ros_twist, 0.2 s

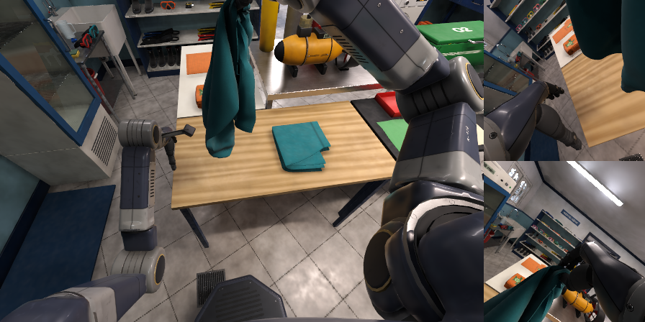R 592 -133 1470, 64 6 -77, 76 7 64, 1, tips 18 42 123, 24 59 127, 4 57 126, -12 51 122, -28 52 109. L 557 109 1083, 0 0 -100, -100 0 0, 96, tips 15 12 123, 21 -106 124, 4 -106 125, -13 -107 122, -28 -104 102. Base. Camera 92 -31 1602, 59 -12 -80, -22 -98 -1

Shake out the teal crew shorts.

right_twist: {linear: {x: 0.016, y: -0.014, z: -0.111}, angular: {x: -0.01, y: 0.00, z: 0.03}}
right_gripper: {position: 0.000}
right_thumb: {thumb_x: 0.000, thumb_y: 0.000, thumb_z: 0.000}
right_index: {index_x: 0.000, index_y: 0.000, index_z: 0.000}
right_middle: {middle_x: 0.000, middle_y: 0.000, middle_z: 0.000}
right_ring: {ring_x: 0.000, ring_y: 0.000, ring_z: 0.000}
right_little: {little_x: 0.000, little_y: 0.000, little_z: 0.000}
left_twist: {linear: {x: 0.000, y: 0.000, z: 0.000}, angular: {x: 0.00, y: 0.00, z: 0.00}}
left_gripper: {position: 0.096}
left_thumb: {thumb_x: 0.000, thumb_y: 0.000, thumb_z: 0.000}
left_index: {index_x: 0.000, index_y: 0.000, index_z: 0.000}
left_middle: {middle_x: 0.000, middle_y: 0.000, middle_z: 0.000}
left_ring: {ring_x: 0.000, ring_y: 0.000, ring_z: 0.000}
left_little: {little_x: 0.000, little_y: 0.000, little_z: 0.000}
cmd_vel: {linear: {x: 0.000, y: 0.000}, angular: {z: 0.00}}
